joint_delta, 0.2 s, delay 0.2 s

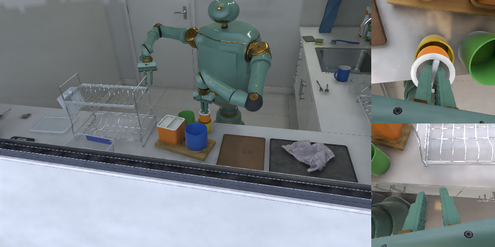R joints 50 91 -50 129 108 -59 7, 406 -312 215, 41 41 -81, 71 -70 0, 22. L joints 66 30 -73 124 118 -132 146, 346 93 133, 0 0 -100, 18 -98 0, 7. Torso joints 377. Base. Camera 1330 998 994, -55 -60 -57, -70 71 -7

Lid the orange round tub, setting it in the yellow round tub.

L478494499488469506485493 B500500500
